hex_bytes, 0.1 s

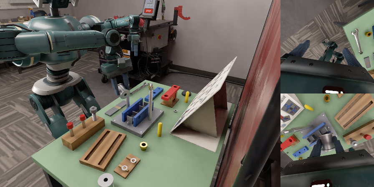R -70 336 631, 17 98 -6, -79 10 -60, 38. L -38 341 1214, 0 100 0, 22 0 -98, 110. Base. Camera 522, 1 49 87, 100 -1 0

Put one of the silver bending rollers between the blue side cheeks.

80C7538057C585C771FFF800800800800800800000800800800
